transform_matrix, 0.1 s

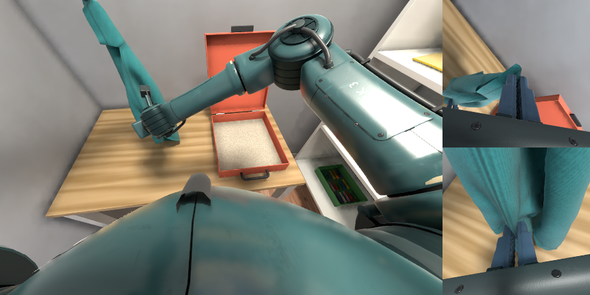R 511 185 166, 65 41 -64, 53 -85 0, 6. L 560 209 490, 75 0 -66, 44 -75 50, 3. Base. Camera 103 -10 534, 60 -8 -80, -13 -99 0
right matrix: 0.542 0.530 0.652 0.511 0.342 -0.848 0.405 0.185 0.767 0.003 -0.641 0.166; gripper: 0.006
left matrix: 0.495 0.443 0.747 0.560 0.667 -0.745 0.000 0.209 0.557 0.498 -0.665 0.490; gripper: 0.003
base: 0.000 0.000 0.000

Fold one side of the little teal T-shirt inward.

right matrix: 0.542 0.530 0.652 0.511 0.343 -0.848 0.405 0.184 0.767 0.004 -0.641 0.166; gripper: 0.001
left matrix: 0.494 0.443 0.748 0.560 0.668 -0.744 -0.001 0.209 0.556 0.500 -0.664 0.491; gripper: 0.000
